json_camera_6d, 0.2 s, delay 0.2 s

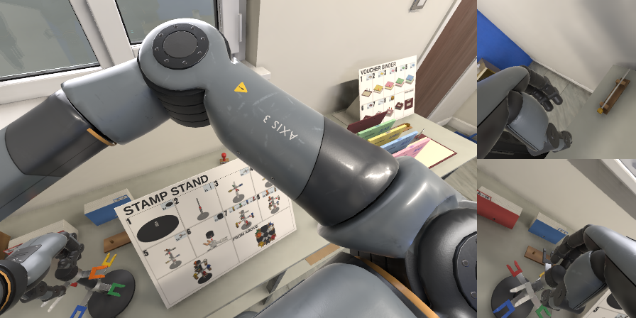R -332 216 377, 0 70 71, -26 -69 68, 42, tips 17 18 124, 26 76 125, 6 76 125, -13 40 67. L -549 264 248, 0 70 72, -8 -71 70, 42, tips 16 -18 123, 26 -76 124, 6 -76 124, -13 -40 67. Base. Camera 624, 0 -70 -72
{"right": {"position": [-0.332, 0.216, 0.377], "rotation": [-0.967, 0.185, -0.178, -0.256, -0.685, 0.681], "gripper": 0.042, "thumb": [0.017, 0.018, 0.124], "index": [0.026, 0.076, 0.125], "middle": [0.006, 0.076, 0.125], "ring": [-0.013, 0.040, 0.067]}, "left": {"position": [-0.549, 0.264, 0.248], "rotation": [-0.997, 0.058, -0.055, -0.080, -0.714, 0.696], "gripper": 0.042, "thumb": [0.016, -0.018, 0.123], "index": [0.026, -0.076, 0.124], "middle": [0.006, -0.076, 0.124], "ring": [-0.013, -0.040, 0.067]}, "base": [0.000, 0.000, 0.000]}

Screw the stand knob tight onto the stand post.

{"right": {"position": [-0.331, 0.215, 0.377], "rotation": [-0.559, 0.588, -0.585, -0.829, -0.391, 0.399], "gripper": 0.042, "thumb": [0.016, 0.018, 0.124], "index": [0.026, 0.076, 0.124], "middle": [0.006, 0.076, 0.125], "ring": [-0.013, 0.040, 0.067]}, "left": {"position": [-0.549, 0.263, 0.248], "rotation": [-0.997, 0.057, -0.055, -0.080, -0.714, 0.696], "gripper": 0.042, "thumb": [0.016, -0.018, 0.123], "index": [0.026, -0.077, 0.124], "middle": [0.006, -0.076, 0.124], "ring": [-0.013, -0.040, 0.067]}, "base": [0.000, 0.000, 0.000]}
